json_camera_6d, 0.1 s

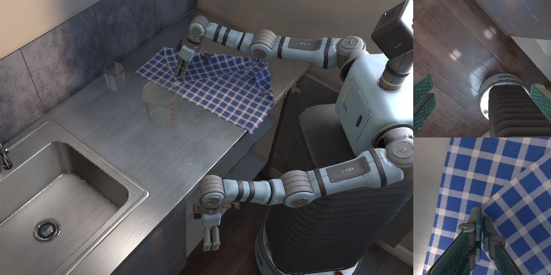R -105 -261 1668, -34 60 72, 33 -64 69, 1. L 4 281 1285, -4 62 78, -12 -78 62, 120. Camera 2090, 4 -62 -78
{"right": {"position": [-0.105, -0.261, 1.668], "rotation": [-0.882, -0.470, -0.020, 0.328, -0.644, 0.691], "gripper": 0.001}, "left": {"position": [0.004, 0.281, 1.285], "rotation": [-0.992, 0.073, -0.107, -0.124, -0.779, 0.615], "gripper": 0.120}}

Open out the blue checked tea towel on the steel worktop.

{"right": {"position": [-0.106, -0.256, 1.660], "rotation": [-0.909, -0.407, -0.094, 0.236, -0.687, 0.688], "gripper": 0.040}, "left": {"position": [0.004, 0.281, 1.284], "rotation": [-0.992, 0.073, -0.108, -0.124, -0.779, 0.615], "gripper": 0.120}}
